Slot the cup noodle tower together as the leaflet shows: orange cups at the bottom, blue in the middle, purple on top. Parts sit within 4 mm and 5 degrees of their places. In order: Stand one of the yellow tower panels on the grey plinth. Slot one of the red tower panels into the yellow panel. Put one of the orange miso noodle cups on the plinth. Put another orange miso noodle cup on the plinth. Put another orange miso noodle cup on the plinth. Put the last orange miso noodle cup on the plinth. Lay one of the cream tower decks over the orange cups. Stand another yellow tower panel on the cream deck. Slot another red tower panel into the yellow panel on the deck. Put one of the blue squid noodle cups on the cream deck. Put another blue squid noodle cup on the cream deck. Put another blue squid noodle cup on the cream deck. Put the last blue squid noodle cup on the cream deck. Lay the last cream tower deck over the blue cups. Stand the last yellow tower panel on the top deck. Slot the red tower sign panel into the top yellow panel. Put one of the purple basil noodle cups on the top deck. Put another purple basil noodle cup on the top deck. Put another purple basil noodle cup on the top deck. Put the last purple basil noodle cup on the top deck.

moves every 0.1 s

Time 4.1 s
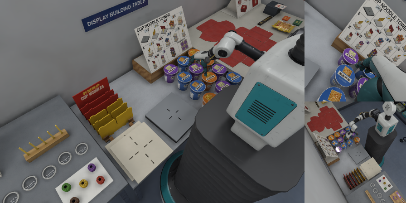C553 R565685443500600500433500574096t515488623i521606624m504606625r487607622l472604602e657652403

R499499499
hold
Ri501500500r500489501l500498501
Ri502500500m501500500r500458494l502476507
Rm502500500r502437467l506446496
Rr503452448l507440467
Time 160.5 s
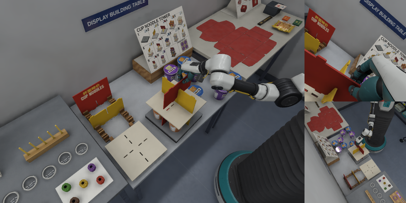C553 R538668404483598509429481567000t515539624i523553625m506553625r490543556l478542551e639650370

R501504499
R501504499
R501504499
R501504498
R501504498
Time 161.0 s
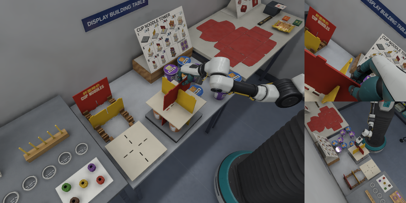C553 R538671404483598509429481568000t515539624i523553625m506553625r490543556l478542551e640651370

R501503499
R501503499
R502503499
R502504499
R501504499
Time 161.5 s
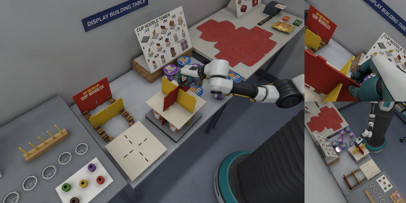C553 R538674404483598509429481567000t515539624i523553625m506553625r490543556l478542551e640652370

R501504499
R501504499
R501504499
R501503499
R501502499501500501500
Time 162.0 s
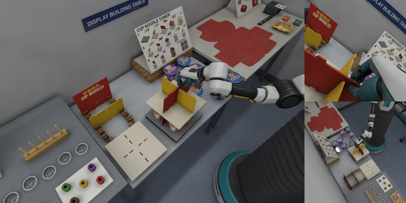C553 R538677404483598509429481568000t515539624i523553625m506553625r490543556l478542551e641653370

R501502499
R501503498500500500500t500515494i499493497m500495498
R500502499499500499500
R500501499
R500500499
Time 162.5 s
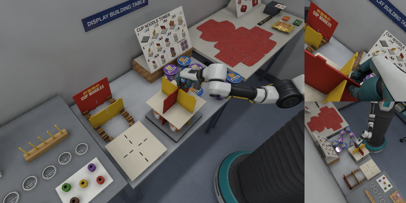C553 R538679404483598509429481568000t515539623i524553625m507553625r490543556l478542551e641653370

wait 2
Rt500508497i499496499m500497499
R501499499t500501500i500499500m500499500
R501498499t500498500i500502500m500502500
R501497499t500496500i500504500m500504500
R501488499t500491500i501510500m500512500r500499502l500499501
R502478500500501500500t500481500i500517500m500519500r500497503l501498503
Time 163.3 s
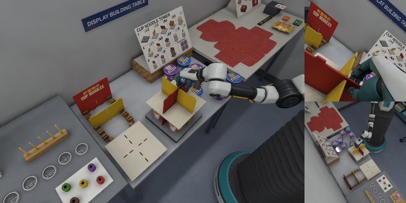C553 R538678404483598509429481568010t515534624i524559625m507559625r490543556l478542551e641652370

R511474509499504500500t500485500i500516500m500516500r500498507l500499503
R521478520499507500500t500491500l500499505
R531493529499510500500r500500503
R537508533498512499500r500500502l501499504
R540517532497512499500r500500502
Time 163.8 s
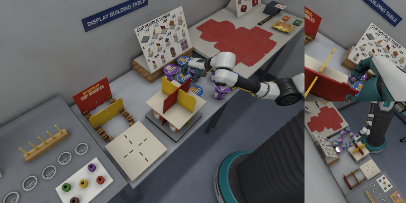C553 R550672416485598509439483578041t515519624i524574625m507575625r490541563l478539558e646657377

R540519529497512499500r500500502
R541520526498511499500r500500502l500500501
R543521524498511499500
R544521523497512499500
R545520522497512499500
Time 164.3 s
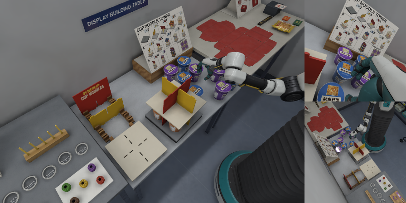C553 R572684431487599506457489590041t515519624i524575625m507575625r490541566l479539560e664665388

R546519521497511499500
R546519519497511498500
R547518518498511498500
R546518517498511498500
R546519517498511497500
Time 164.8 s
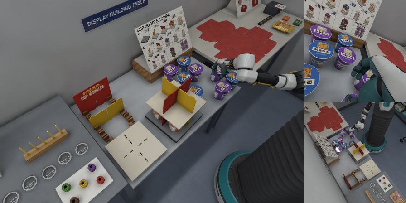C553 R598695442491599504477494597041t515519624i524575625m507575625r490541566l479539560e686667401

R547519518498511497500
R546519518498511497500
R546519517498511496500
R544518516498510496500
R540516515498509496500
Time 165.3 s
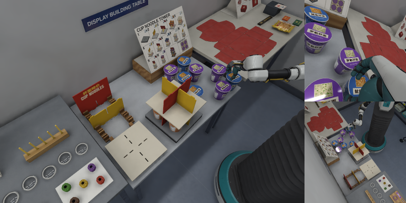C553 R621705451496600501495498600041t515519624i524575625m507575625r490541566l479539560e706661415

R531512512499507497500
R522508508499505498500
R510504503
R503500501500501499500
hold
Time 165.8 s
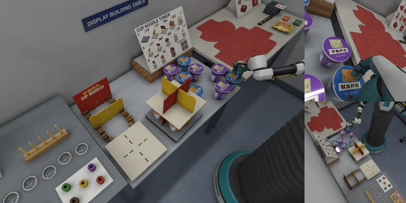C553 R633711456500600499505501600041t515519624i524575625m507575625r490541566l479539560e713656421

hold
R499499499
hold
R498499499
R498500499
hold
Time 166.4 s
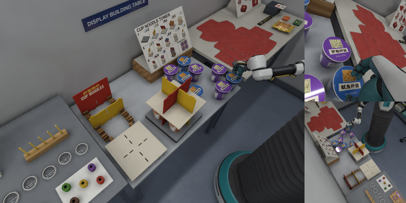C553 R633711456500600499505500600041t515519624i524575625m507575625r490541566l479539560e713656420

hold
hold
Rt498486500i498493501m497512500
Ri498486497m497515502
Rt499489500i499485496m498515501
Ri499486495m500516500
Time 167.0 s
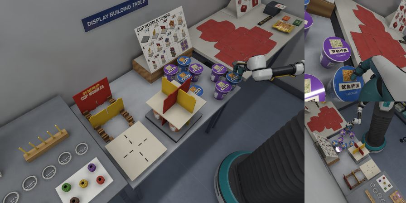C553 R633711456500600500505500600055t513506624i522561623m504590627r490541566l479539560e713656420

Ri499487494m500516499
Ri499487494m500516498
Ri499488493m500516497
Ri498488492m500515496
Ri498489491m500512497
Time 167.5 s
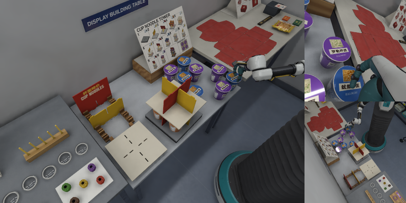C553 R633711456500600500505500600059t513504624i520541612m504616624r490541566l479539560e713656420

Ri499492492m500508498
Ri500495494m500505499
Ri500497495
R499500499i500498495
R498506500i500499496
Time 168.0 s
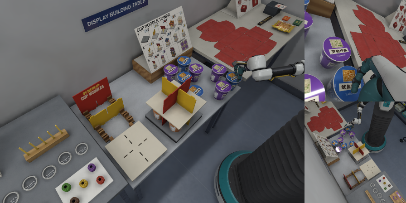C553 R633711456500600500505500600059t513504624i519531601m504625622r490541566l479539560e712656420

R498513500501500500500i500499496
R499516500i500499496
R499516499i500499496
R499514499i500500496
R500511499i500500496
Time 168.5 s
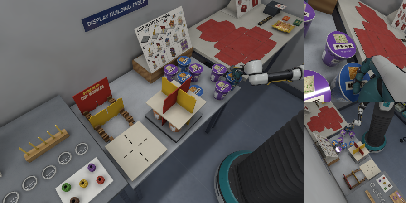C553 R632719456500600500505500600058t513504624i519530595m504625622r490541566l479539560e710660414

R500506499i500500496
Ri500500496
Ri500500496
Ri500500496
Ri500500496
Ri500501496
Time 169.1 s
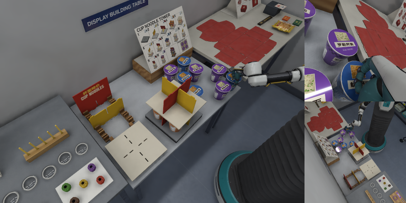C553 R633722456500600500505500600058t513504624i519530585m504625622r490541566l479539560e710661413

R500498500i500501496
R500497500i500501496
Ri500501496
Ri500501496
Ri500501496
Ri500501496
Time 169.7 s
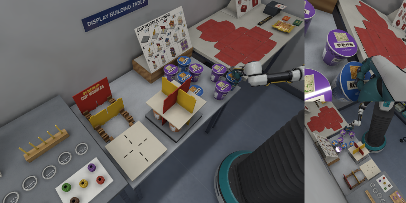C553 R633721457500600500505500600059t513504624i519532577m504625622r490541566l479539560e710661414

Rt502510500i500502496m500489503
hold
Rt501508500i500502497m500490503
Rt501506500m500491501
Rt501509500m500489502
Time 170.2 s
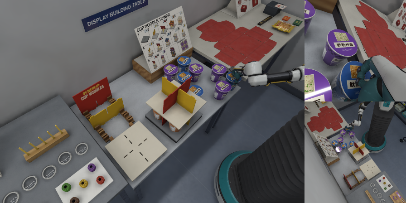C553 R633721457500600500505500600048t515511624i520535572m504614624r490541566l479539560e710661414

Rt501512500
Rt501515499
Rt501517498
Rt501518498
hold
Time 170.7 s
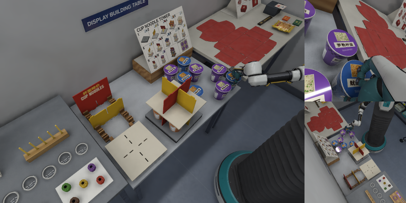C553 R633721456500600500505500600045t516515625i520535572m503616623r490541566l479539560e710661414

hold
hold
R499496499
R499491499
R500483499
R499475499500499500500
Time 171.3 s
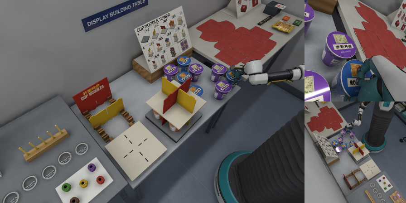C553 R633718456500600500505500600045t517516625i520535572m503617623r490541566l479539560e711660416

R495462498501495498500
R490452496501490496500
R483450493501485497500
R475454491501482498500
R465462491500481499500
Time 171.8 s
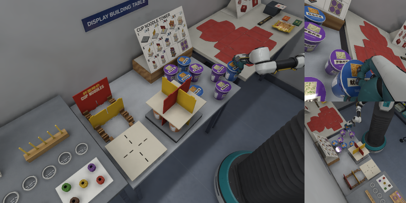C553 R626695454503600503484498599045t517516625i520535572m503617623r490541566l479539560e710651427

R458471491499482500500
R454476490499481501500
R453479489499481502500
R454480489498481502500
R455479489498481502500
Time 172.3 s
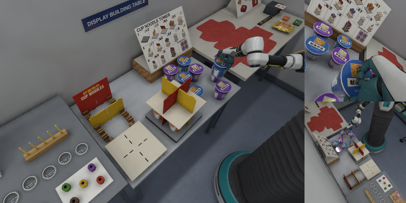C553 R602682449501600501450500587045t517516625i520535572m503617623r490541566l479539560e692656423

R456478489499481502500
R458478489500481501500
R458476488500480501500
R460475488500481501500
R462476488500481501500
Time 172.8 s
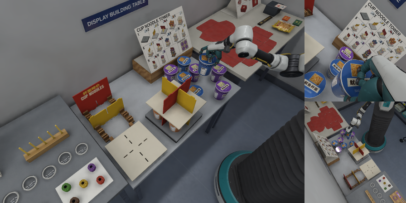C553 R578671443500600499423501563045t517516625i520535572m503617623r490541566l479539560e669656416

R463477487501481501500
R464477485501481500500
R463477483500481500500
R463477482500481501500
R464477481500481501500
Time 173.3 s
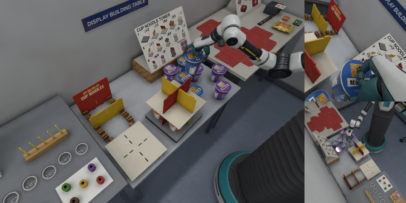C553 R560661437501600500406501535045t517516625i520535572m503617623r490541566l479539560e648648408

R466477480500481501500
R468478479501481501500
R470479477501482501500
R473481477500483501500
R480485481500487501500
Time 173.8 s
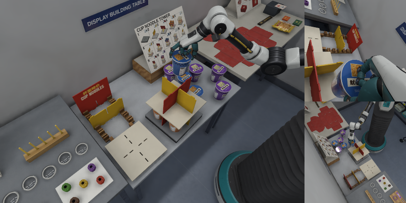C553 R541650426500600500400500500045t517516625i520535572m503617623r490541566l479539560e631634401

R488490486500491501500
R495494492500495500500
hold
hold
hold
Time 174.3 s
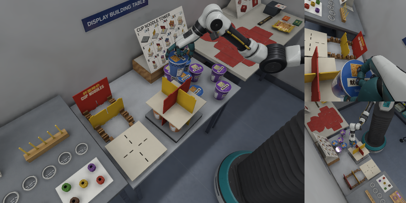C553 R536647421500600500401500488045t517516625i520535572m503617623r490541566l479539560e627630399

hold
hold
R502497498
hold
hold
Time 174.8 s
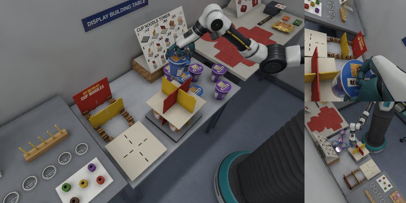C553 R537647421500600500401500488045t517516625i520535572m503617623r490541566l479539560e627630399

R502498499
hold
R502500499
R504508497
R506518496500500501500
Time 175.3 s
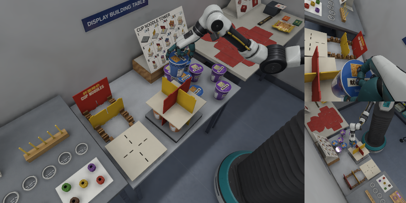C553 R537648421500600500401500488045t517516625i520535572m503617623r490541566l479539560e628631399

R505531497
R502539498
R501543498
R501542499
R502538499
